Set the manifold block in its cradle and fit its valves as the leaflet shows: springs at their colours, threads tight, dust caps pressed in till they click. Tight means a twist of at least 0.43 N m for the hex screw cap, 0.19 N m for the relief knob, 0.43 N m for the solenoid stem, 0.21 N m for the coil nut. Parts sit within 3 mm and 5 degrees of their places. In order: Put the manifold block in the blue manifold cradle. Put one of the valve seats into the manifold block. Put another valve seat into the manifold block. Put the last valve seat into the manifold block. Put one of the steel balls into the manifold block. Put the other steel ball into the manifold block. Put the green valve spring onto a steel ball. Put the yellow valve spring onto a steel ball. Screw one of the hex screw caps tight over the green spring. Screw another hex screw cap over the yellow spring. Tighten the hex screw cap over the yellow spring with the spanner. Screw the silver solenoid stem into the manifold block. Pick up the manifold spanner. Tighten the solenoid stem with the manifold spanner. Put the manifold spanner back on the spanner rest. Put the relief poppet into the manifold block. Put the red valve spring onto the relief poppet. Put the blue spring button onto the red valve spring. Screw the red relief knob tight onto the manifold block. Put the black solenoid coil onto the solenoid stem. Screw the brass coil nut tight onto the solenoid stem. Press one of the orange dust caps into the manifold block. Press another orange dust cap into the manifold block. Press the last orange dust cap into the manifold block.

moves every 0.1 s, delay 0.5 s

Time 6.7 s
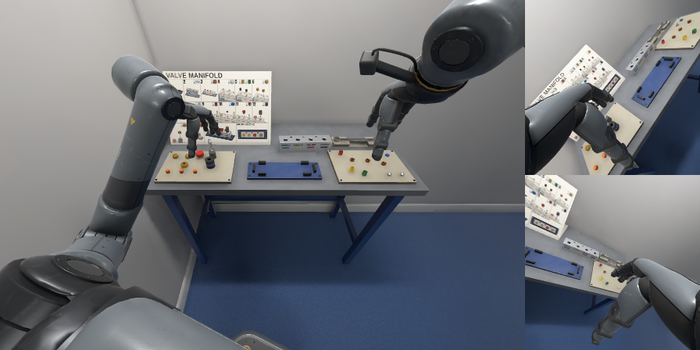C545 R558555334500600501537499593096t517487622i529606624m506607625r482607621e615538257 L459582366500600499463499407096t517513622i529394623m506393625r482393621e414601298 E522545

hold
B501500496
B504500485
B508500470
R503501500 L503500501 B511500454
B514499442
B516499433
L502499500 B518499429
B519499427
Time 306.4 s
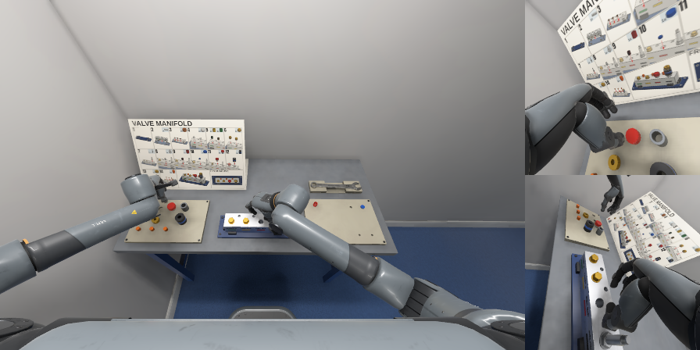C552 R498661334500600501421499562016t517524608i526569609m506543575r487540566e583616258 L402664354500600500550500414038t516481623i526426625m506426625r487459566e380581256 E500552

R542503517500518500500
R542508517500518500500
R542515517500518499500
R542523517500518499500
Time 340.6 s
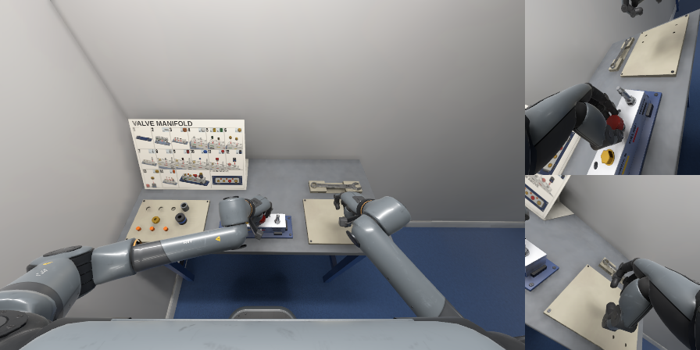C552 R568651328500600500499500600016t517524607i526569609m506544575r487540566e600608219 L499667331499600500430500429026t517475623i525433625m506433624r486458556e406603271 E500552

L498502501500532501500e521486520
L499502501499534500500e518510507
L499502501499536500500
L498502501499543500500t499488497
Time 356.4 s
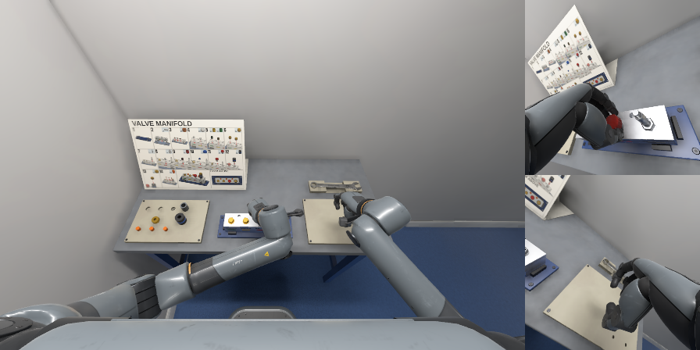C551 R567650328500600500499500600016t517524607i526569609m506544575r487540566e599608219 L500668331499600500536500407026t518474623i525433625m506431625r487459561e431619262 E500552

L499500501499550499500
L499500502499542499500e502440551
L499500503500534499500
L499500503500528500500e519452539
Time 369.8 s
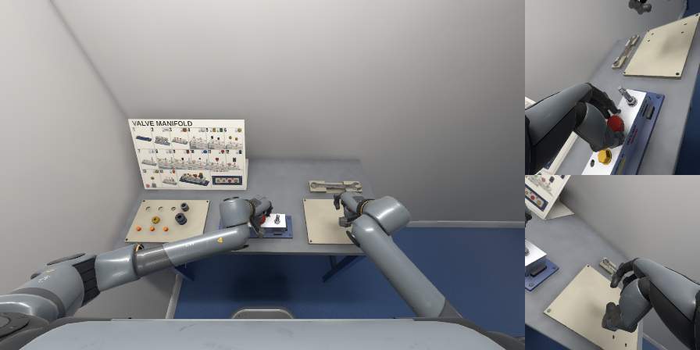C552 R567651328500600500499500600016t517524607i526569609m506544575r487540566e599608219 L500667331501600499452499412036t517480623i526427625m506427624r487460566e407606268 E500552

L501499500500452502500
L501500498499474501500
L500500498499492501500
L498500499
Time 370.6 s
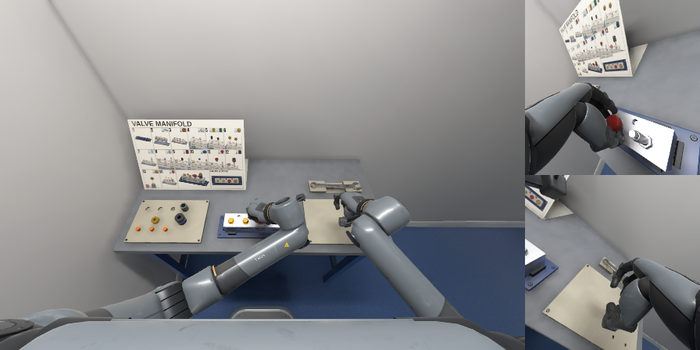C552 R567651328500600500499500600016t517524607i526569609m506544575r487540566e599608219 L499667331501600500579500439036t517480623i526427625m506427624r487460566e450621257 E500552

Li499506500
Lt500496500i500505500m500505500
Lt500501500i500501500m500501500
Lt500496499i500502499m500502499
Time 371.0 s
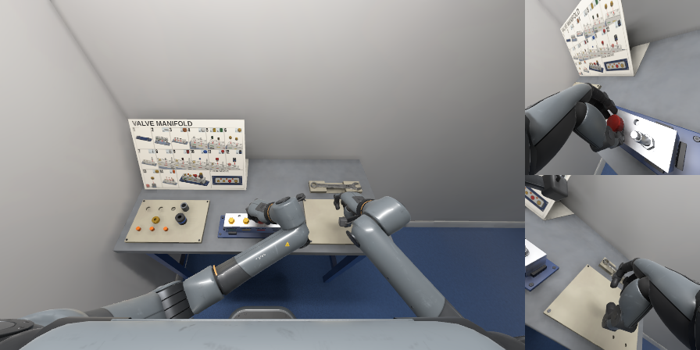C552 R567651328500600500499500600016t517524607i526569609m506544575r487540566e599608219 L500668331500600500580500439036t517480623i526427625m506427624r487460566e451621258 E500552

Lt500490498i500504499m500504499r500500497
L500500499500504500500t501487497i500506498m500506498
L500500500500523500500r500500497e471501501
L499500500500544500500t501488498i499507499m500507498r500500497
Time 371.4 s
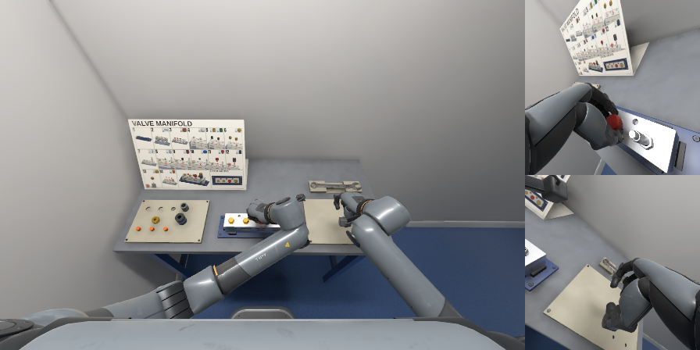C552 R567651328500600500499500600016t517524607i526569609m506544575r487540566e599608219 L500668331500600500580500439028t517476624i525432625m506430625r487460566e451621258 E500552

L499500500500555500500r500500497e436493503
L499500500500558499500t501488497r500500497
L499500500500558499500r500500497e437478513
L499500500500557500500
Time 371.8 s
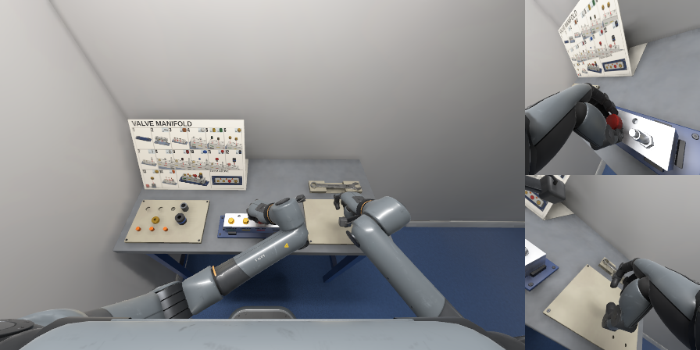C552 R567651328500600500499500600016t517524607i526569609m506544575r487540566e599608219 L499668331500600500575500434026t517474623i525432624m506430625r487460564e450621257 E500552

L499500500500557500500t500487497r500499498e450462529
L499500501500557499500
L499500501500554499500
L499500501499550499500r500499499
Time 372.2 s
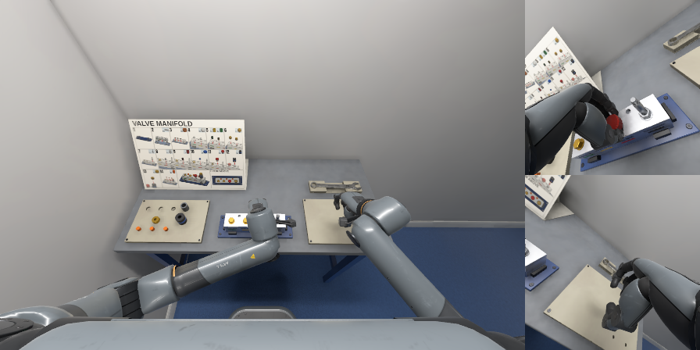C551 R567651328500600500499500600016t517524607i526569609m506544575r487540566e599608219 L500669331500600500505500400026t518475623i525433625m506432624r487460560e426619260 E500552

L499500502499543500500
L499500502499536500500e509445548
L499500502499531500500
L499501503500530500500
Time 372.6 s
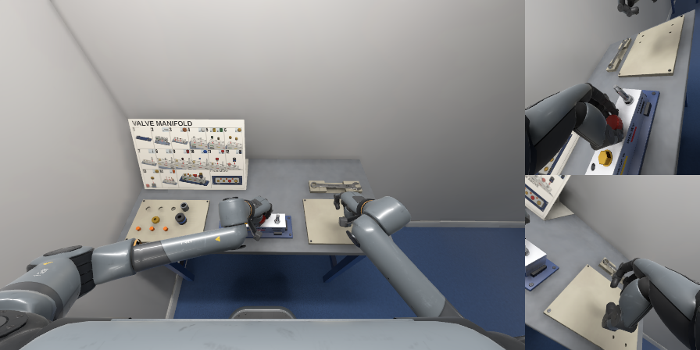C551 R567650328500600500499500600016t517524607i526569609m506544575r487540566e599608219 L499668331499600500428500430026t517475623i525433625m506432624r487459558e405603272 E500552

L499501503500532501500
L499500503500534501500e518509507
L499500503499536500500
L499501503499541500500
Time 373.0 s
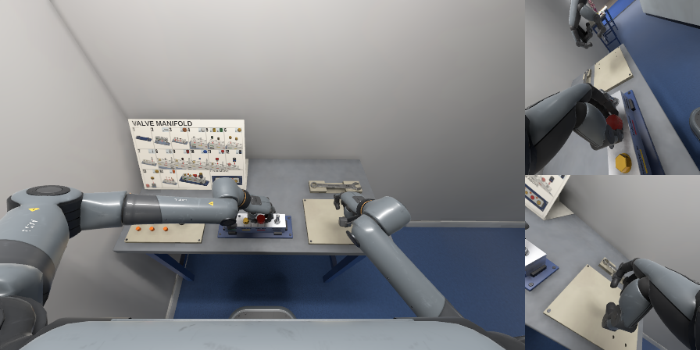C552 R567651328500600500499500600016t517524607i526569609m506544575r487540566e599608219 L499669331500600500401500484026t517475623i525433625m506432624r487458557e403581292 E500552

L500501503500550500500
L500501502500556501500
L501501502500557501500e556502515
L501501502500558501500
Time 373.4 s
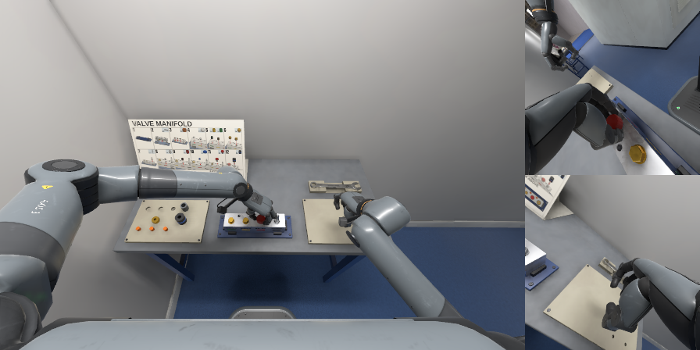C551 R567651328500600500499500600016t517524607i526569609m506544575r487540566e599608220 L498669331500600501405499531026t518475623i525433625m506432624r487458557e411573301 E500552

L501500501500558501500
L502501501500558501500e547496503
L502501501500557501500
L502500500501557501500
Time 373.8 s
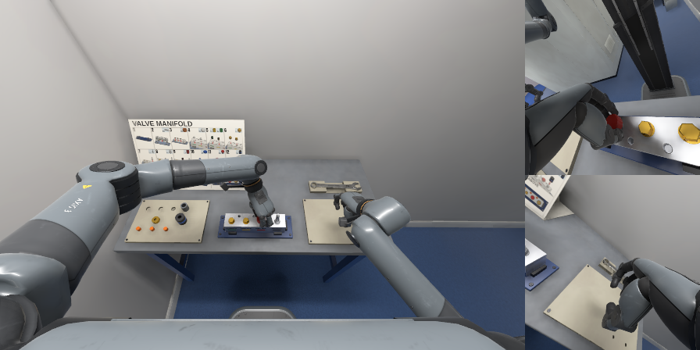C552 R567651328500600500499500600016t517524607i526569609m506544575r487540566e599608219 L498669331501600501451500587026t518474623i525432625m506431625r487458557e426579305 E500552

L502500499501558501500e518491502
L502501499501543501500t498488497i500508497r500499499
L501500500501520501500
Lt495488497m500504499
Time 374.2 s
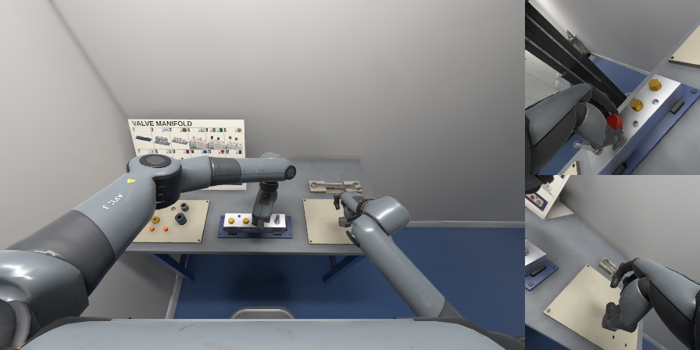C552 R567651328500600500499500600016t517524607i526569609m506544575r487540566e599607219 L498668332501600499534500594026t518474623i525432625m506431624r487458557e447577308 E500552

hold
L500500501500501500500t494489497m500503499
L500499501t497495499i500504499m500502499
L500498501t501500500i500499500m500501500
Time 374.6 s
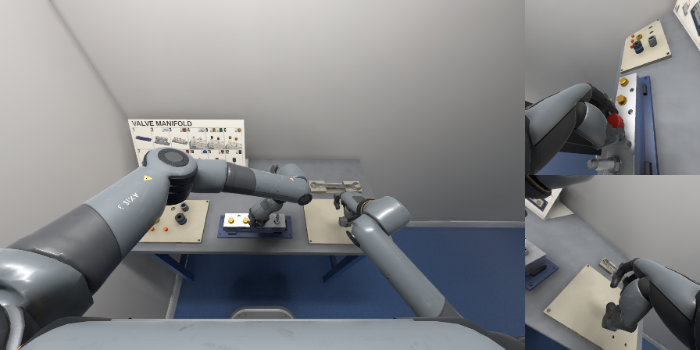C551 R567650328500600500499500600016t517524607i526569609m506544575r487540566e599608219 L499668332500600500586500551025t521474623i525431625m506433624r486457556e455574309 E500552

L501498500t501501500m500500499
Lt501502500i500498500m500499500
Lt500502500i500498500m500499500
L500499500t500503500i500497500m500498500
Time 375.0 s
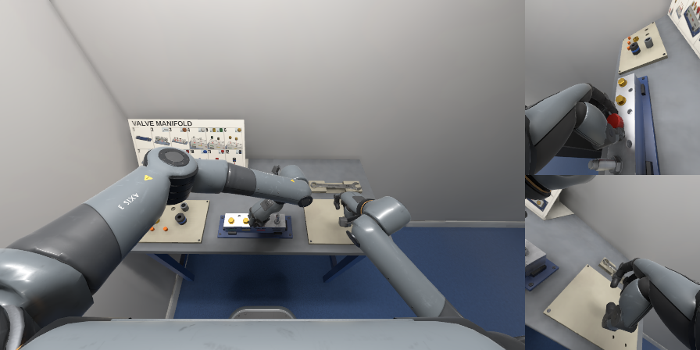C552 R567650328500600500499500600016t517524607i526569609m506544575r487540566e599608219 L499668332500600500587500550026t520474623i525431624m506432624r486457556e455574309 E500552

L499499500500486500500
L499500500500465500500i500499500
L498501500499451500500t499501500m500499500r500501503e490508498
L498500500499447500500t497501500r500502506
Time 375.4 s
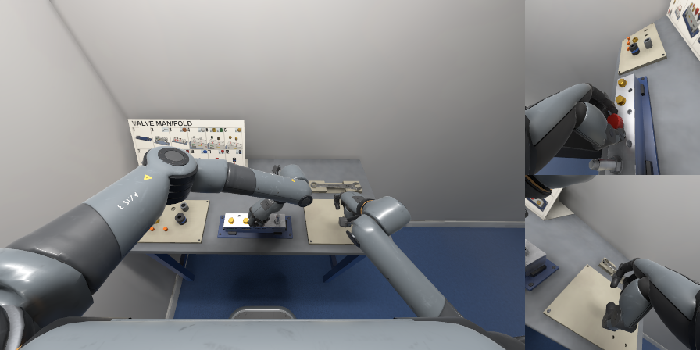C552 R567650328500600500499500600016t517524607i526569609m506544575r487540566e599608219 L499668332500600500587500549029t521476624i526429625m506430625r486457556e455574309 E500552

L499500500500446499500m500499500r500503506
L498500500500446499500t498501500r500502506e464503499
L498500500500447499500t498500500r500501505
L499500499500447499500t499500500
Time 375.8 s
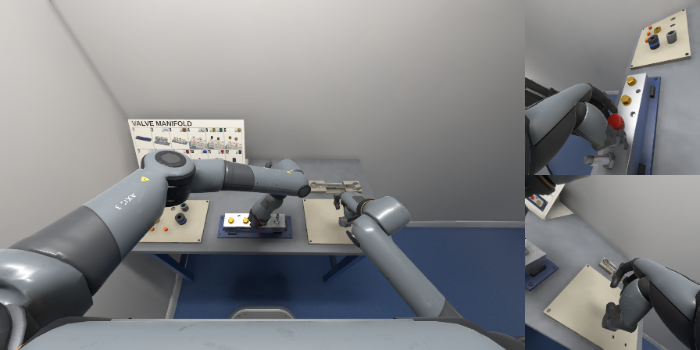C552 R567651328500600500499500600016t517524607i526569609m506544575r487540566e599608219 L499668332500600500566500575034t521479624i526427625m506428625r486457556e454575309 E500552

L500500499500446499500e449500490
L500499499500446499500
L500500498500447499500e453493486
L500500498500448499500
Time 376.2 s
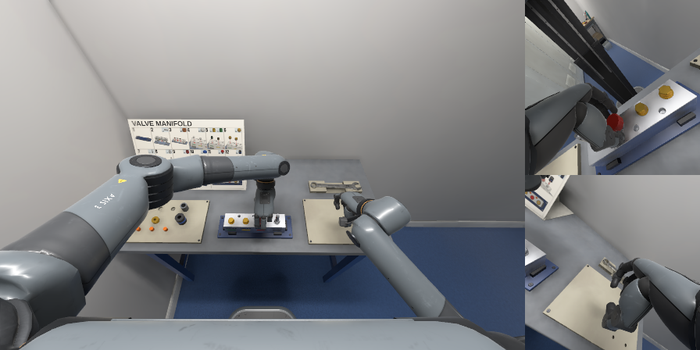C552 R567651328500600500499500600016t517524607i526569609m506544575r487540566e599608219 L498668332500600500492500600036t518479624i526427625m506427625r487460564e443578308 E500552

L500500499500453499500
L501500498500460498500e474496486
L502499498501464498500e477511480
L502500498500465499500
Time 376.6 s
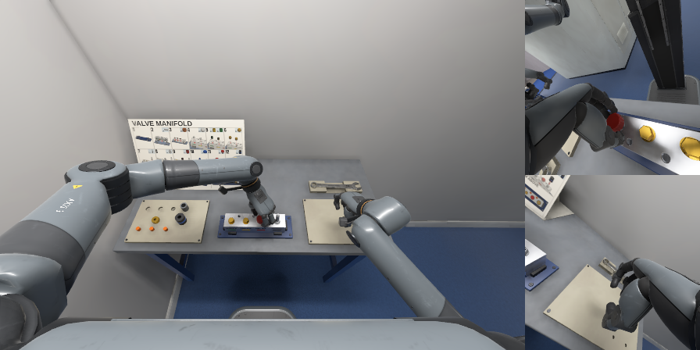C552 R567651328500600500499500600016t517524607i526569609m506544575r487540566e599608219 L498668332499600500429499571036t517479624i526427625m506427625r487460566e423578304 E500552

L502500497500465499500
L502500498501464499500
L501500499501459500500
L501500500501452500500
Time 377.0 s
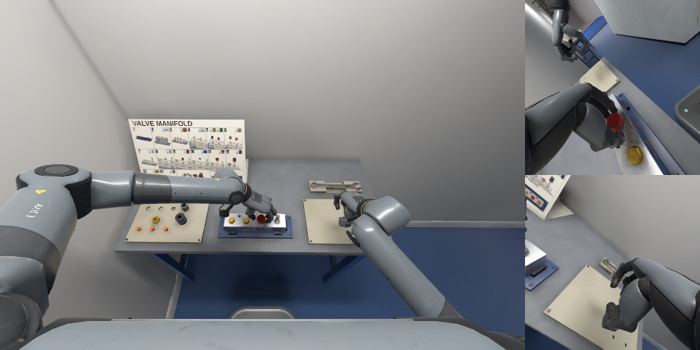C552 R567651328500600500499500600016t517524607i526569609m506544575r487540566e599608219 L498668332499600500400499502036t517479624i526427625m506427625r487460566e408574299 E500552

L501500500502448501500
L501500500501446501500
L501500501501446501500
L500501501501445501500e552530477
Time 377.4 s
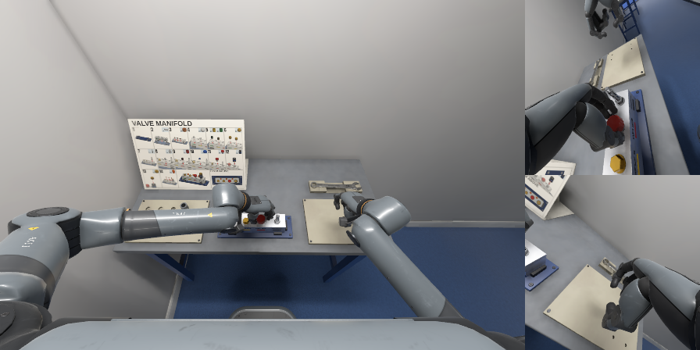C552 R567650328500600500499500600016t517524607i526569609m506544575r487540566e599607219 L499668331500600499413500451036t517479624i526427625m506427625r487460566e402588285 E500552

L500500500501446501500
L501500499500446501500e557514496
L501500499500458501500
L501499499500479502500
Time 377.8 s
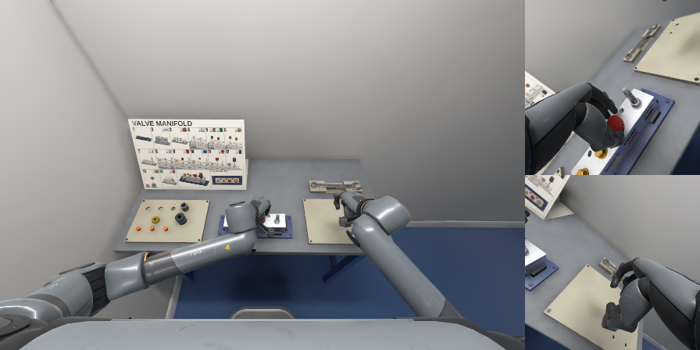C552 R567650328500600500499500600016t517524607i526569609m506544575r487540566e599608219 L499668331501600499472499404036t517479624i526427625m506427625r487460566e411610265 E500552

L500500499
hold
hold
hold
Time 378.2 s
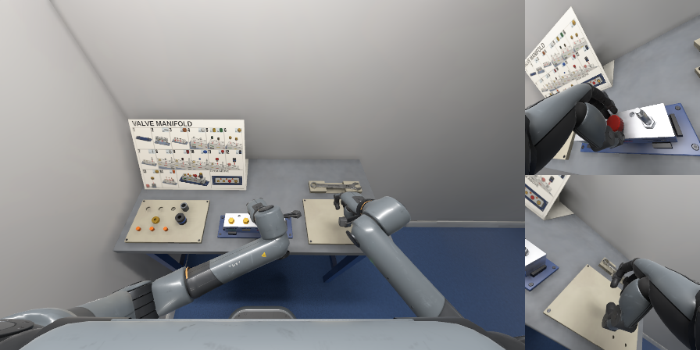C552 R567651328500600500499500600016t517524607i526569609m506544575r487540566e599608219 L500668331501600500548499412036t517479624i526427625m506427625r487460566e433621258 E500552

L501501500t500497500i500503500m500503500
Lt500495500i499508500m500505500
L500501500i500505500m500505500
Lt500496500i500505500m500502500
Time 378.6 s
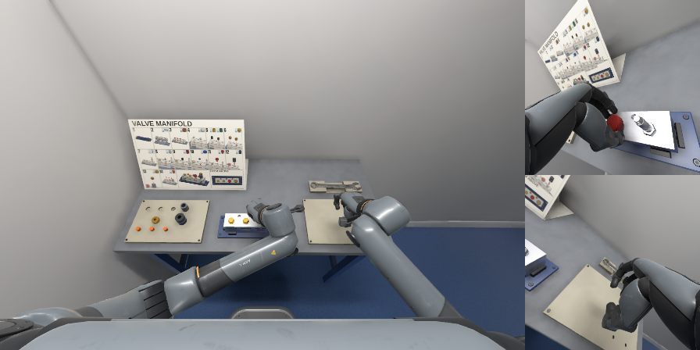C552 R567651328500600500499500600016t517524607i526569609m506544575r487540566e599608219 L500668331500600500557500418036t517479624i526427625m506427625r487460566e440621258 E500552

Lt500491498i500504499m500504498
L500500500500501500500t502472491i499514496m500513495r500499498
L500501500500508500500t505457479i498522491m500521490r500500497
L500501500500514500500t507453476i498525490m500524489r500500497
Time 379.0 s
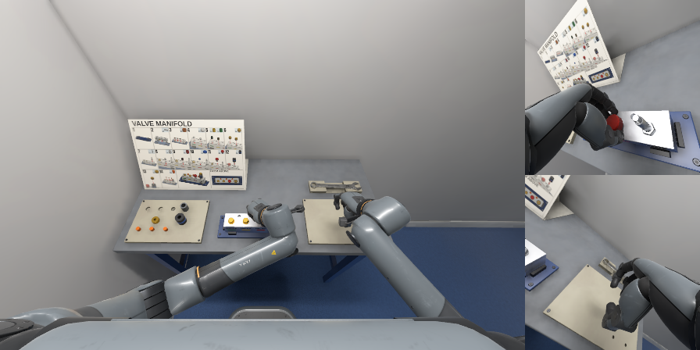C552 R567651328500600500499500600016t517524607i526569609m506544575r487540566e599608219 L499668331500600500557500418029t517476624i525431625m506430625r487460566e440621258 E500552

L499500500500510500500t507453475i498526490m500524489r500500497
L500500500500504499500r500500497
Lt504454475r500500497
L500501501500501500500t503456477i498526490m500522490r500500497
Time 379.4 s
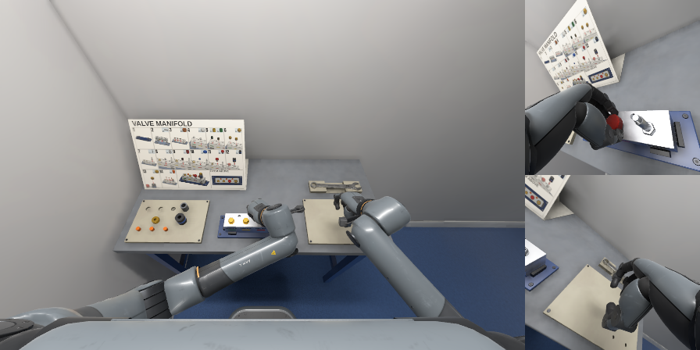C552 R567651328500600500499500600016t517524607i526569609m506544575r487540566e599608219 L500668331500600500556500417025t517474623i525433625m506431624r487460566e440621258 E500552

L500501501500502500500t502460480i498524491m500521491
L500501501500508500500t501461482i498522492m500520492r500499498e489498504
L500501501500514500500t501463483m500519492r500499498
L501501501500512500500t500464484i498521492m500518492
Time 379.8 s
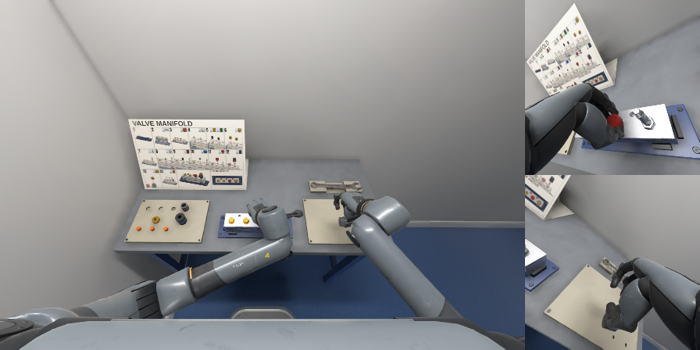C552 R567651328500600500499500600016t517524607i526569609m506544575r487540566e599608219 L500668331500600500545500411023t519473623i525433625m506432624r487460561e436621258 E500552

Lt500465485i498521493m500517493r500499499
Lt499465485i498520493
Lr500499499
L501501501500502500500
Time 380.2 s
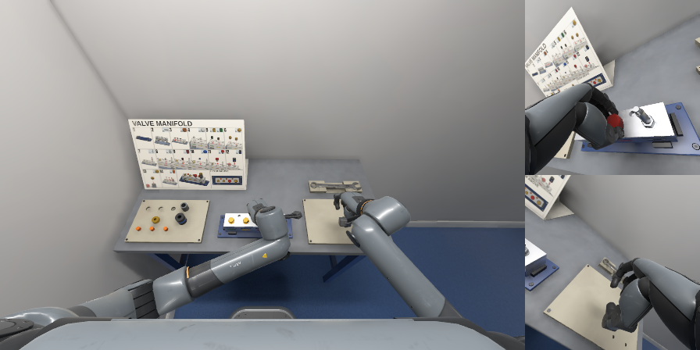C551 R567650328500600500499500600016t517524607i526569609m506544575r487540566e599607220 L499668331500600500539500408023t520473623i525433625m506433624r487459558e434620259 E500552

L501501501500509500500
L501501501500515500500
L501500501500512500500
Lt497464484i498521493m500517493
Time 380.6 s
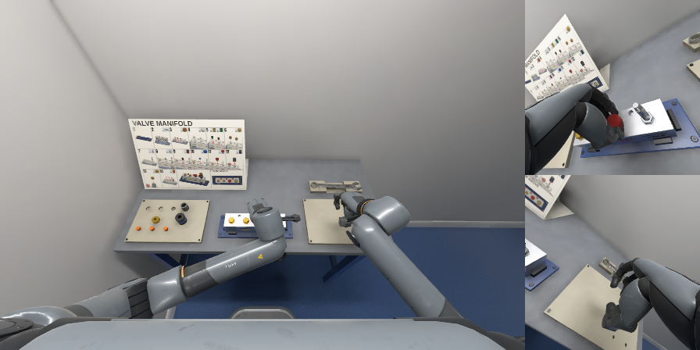C551 R567650328500600500499500600016t517524607i526569609m506544575r487540566e599608219 L500668331500600500533500405024t520473623i525433625m506433624r487458557e431620260 E500552

hold
Lt495464484m500516493
L502501500500503500500
L502501500500510500500t494464485
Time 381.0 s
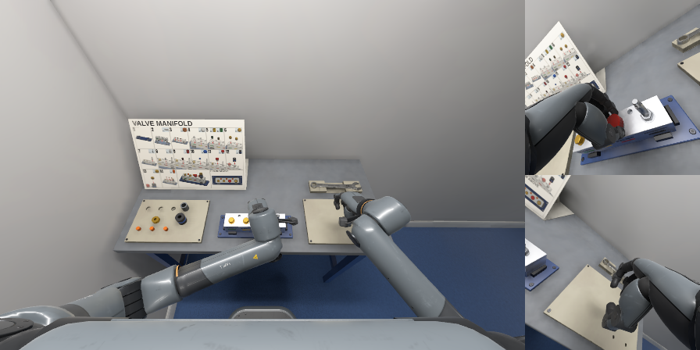C551 R568650328500600500499500600016t517524607i526569609m506544575r487540566e599608220 L499668331500600500521500402023t522473623i525433625m506434624r486457556e428619260 E500552

L503501500500516500500
L503501500500513499500
L500501500t494466485i499518494
hold
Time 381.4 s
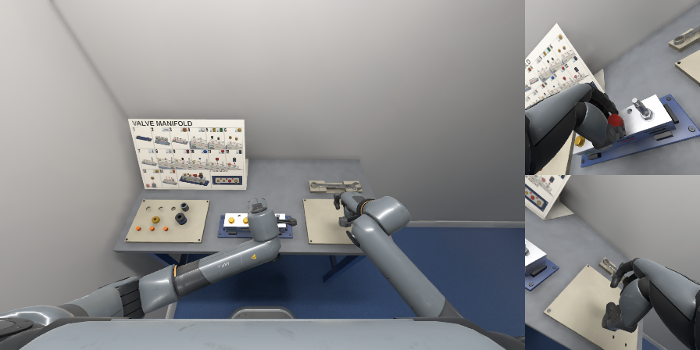C551 R567650328500600500499500600016t517524607i526569609m506544575r487540566e599608219 L499668331500600500520500402023t522473623i525433625m506434624r486457556e427619260 E500552

Lt493467486i499517494m500517493
L500500500500503500500
L499500500500510500500
L498501500500516500500e482490507
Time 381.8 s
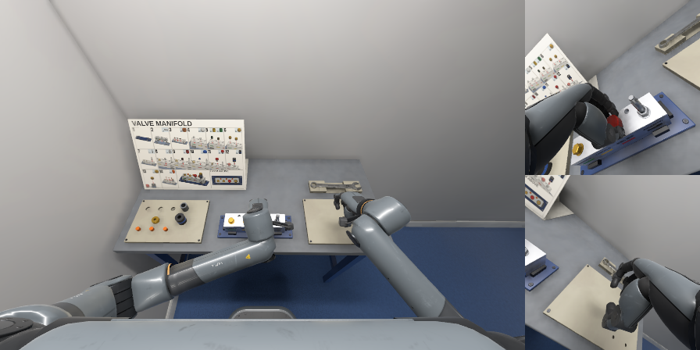C552 R567650328500600500499500600016t517524607i526569609m506544575r487540566e599608219 L500668331500600500506500400022t521473623i525435624m506433624r486457556e423617260 E500552

L498501500500512500500t491468486
L497500500500506500500
Lt490467486
Lt490466485i499517494m500518493
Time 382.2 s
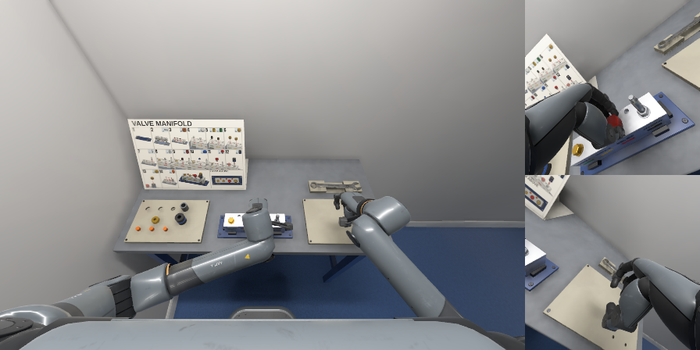C552 R567650328500600500499500600016t517524607i526569609m506544575r487540566e599608219 L500668331500600500504500400022t521472623i525435624m506433624r486457556e422617260 E500552

Lt496475490i500511496m500515494
R497499500 L493499501t499491498i500501500m500506499
L493498501t503501500i500497501m500501500
Lt502502500i500497501m500500499
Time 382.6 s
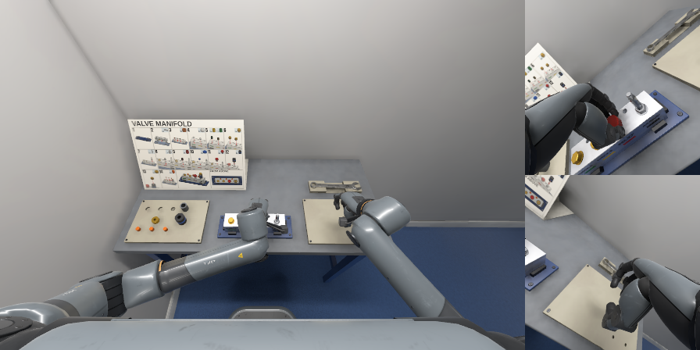C552 R567651328500600500499500600016t517524607i526569609m506544575r487540566e599608219 L500668331501600500492500400021t522472623i525436624m506432624r486457556e418615262 E500552

Lt501502500i500497500m500499499
Lt499502500i500497500m500498500
R500500499 L498498501t498506500i501494500m500495500r500501502
L498490500t496512500i501488500m500490500r500501505
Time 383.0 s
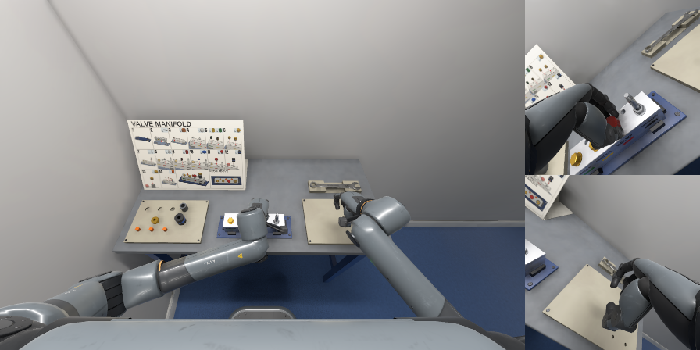C552 R567651328499600500499500600016t517524607i526569609m506544575r487540566e598608219 L500668331501600500491500400021t519472623i525438624m506431625r486457556e417615262 E500552

L499478500t495515500i501486500m500490500r500502506
L499467500t497508500i501491500m500494500r500502506
L496461500500501500500i500497500r500501505
L477471499500504500500r500500504e476488500
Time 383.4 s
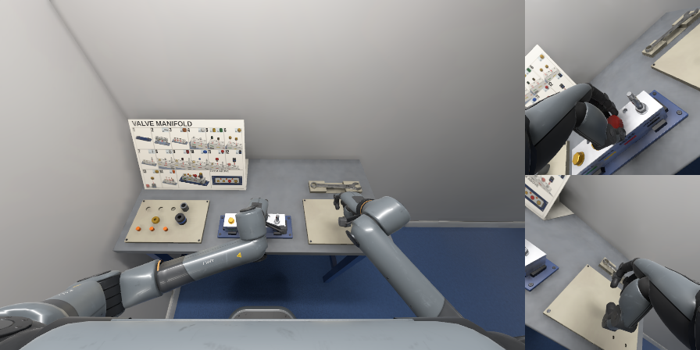C552 R567651328500600500499500600016t517524607i526569609m506544575r487540566e599608219 L499668331500600500490500401028t522475623i525432625m506429625r486457556e417615262 E500552

L456485500500507501500
L445496500500509501500
L442499499500509500500
L443500499499509500500
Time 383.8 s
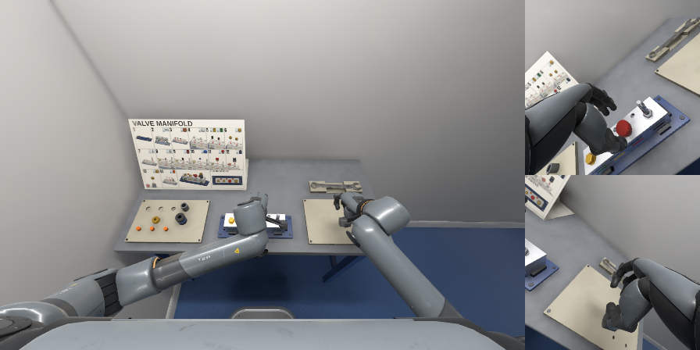C552 R567651328500600500499500600016t517524607i526569609m506544575r487540566e599608219 L499657331501600500490500400054t517489623i527418625m506418625r487460563e417614263 E500552

L445500499499509500500e457457479
L445500500500509500500e461452481
L444500500500508500500e467450482
L444500500500508500500e473448485
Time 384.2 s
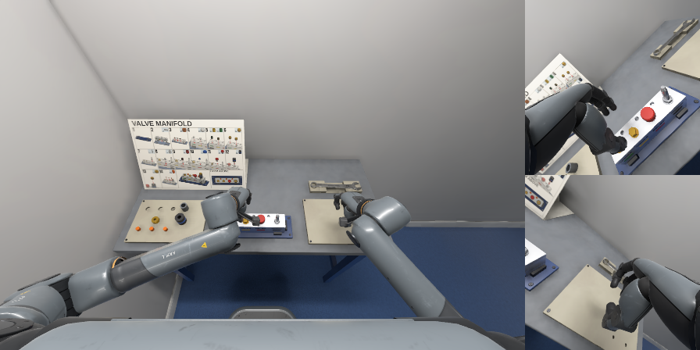C552 R567651328500600500499500600016t517524607i526569609m506544575r487540566e599607219 L480651331500600500479500402054t517489623i527418625m506418625r487460566e402607259 E500552

L444502501500510500500
L446507504499512500500
L450512509499514500500
L460516515500516500500
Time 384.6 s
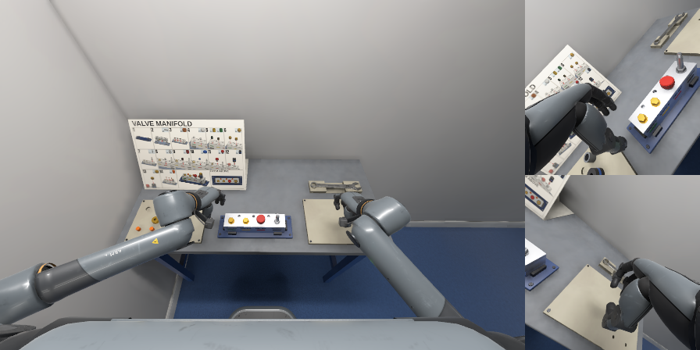C552 R567651328500600500499500600016t517524607i526569609m506544575r487540566e599608219 L459651331500600500468500405054t517489623i527418625m506418625r487460566e383589249 E500552

R500500501 L471519518500516500500
L480517516500513500500
L487512512500509500500
L494506505500505500500
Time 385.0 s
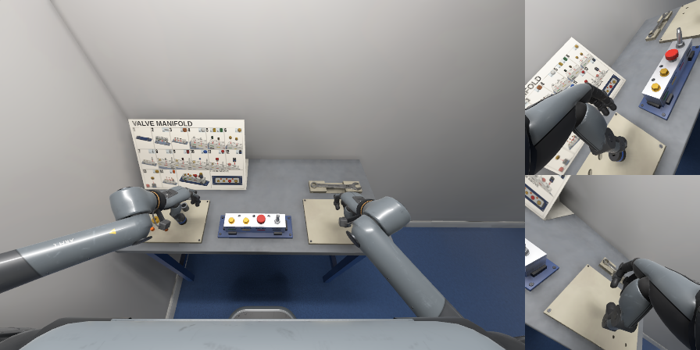C551 R568651328500600500499500600016t517524607i526569609m506544575r487540566e599608219 L432653332500600500451500413054t517489623i527418625m506418625r487460566e374567246 E500552

L499502500
L500500499
hold
hold
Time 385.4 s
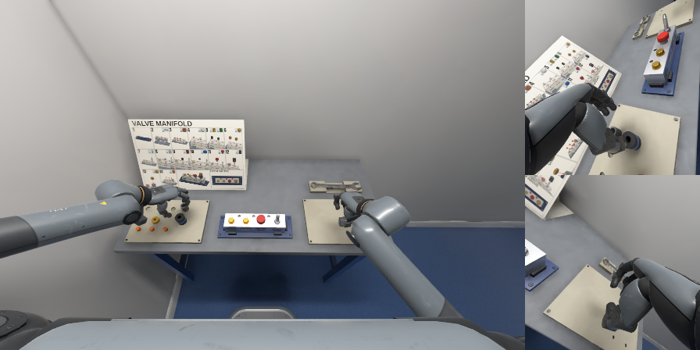C552 R567651328500600500499500600016t517524607i526569609m506544575r487540566e599608219 L420661338500600500434500425054t517489623i527418625m506418625r487460566e374558255 E500552

hold
L499508499
L497516498
L495525496
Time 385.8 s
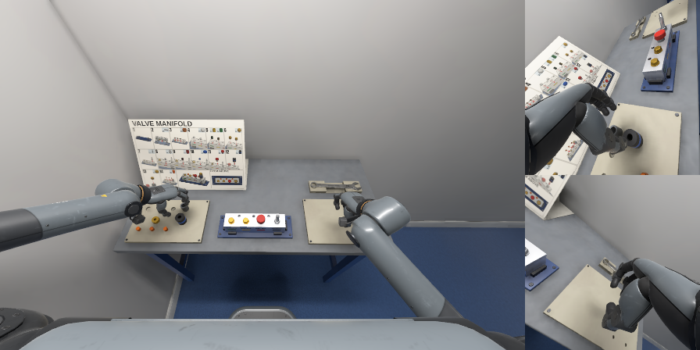C551 R567651328500600500499500600016t517524607i526569609m506544575r487540566e599608219 L419662339500600500432500427054t517489623i527418625m506418625r487460566e375558259 E500552

L493530496
L495530497
L497526499
L498521500
